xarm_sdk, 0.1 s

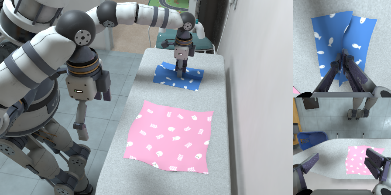R 370 -250 1102, 0 0 -100, 0 100 0, 120. L 547 236 897, 0 0 -100, 11 99 0, 2. Camera 574 -641 1558, -14 72 -68, 98 19 0
right.set_servo_cartesian([370.4, -249.5, 1102.4, 179.9, 0.0, 180.0])
right.set_gripper_position(850)
left.set_servo_cartesian([546.5, 236.4, 897.2, 179.8, -0.3, 173.4])
left.set_gripper_position(16)

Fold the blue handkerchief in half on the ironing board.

right.set_servo_cartesian([370.6, -249.4, 1102.1, 180.0, 0.0, 180.0])
left.set_servo_cartesian([546.6, 236.4, 896.2, 179.9, -0.3, 173.4])
left.set_gripper_position(0)
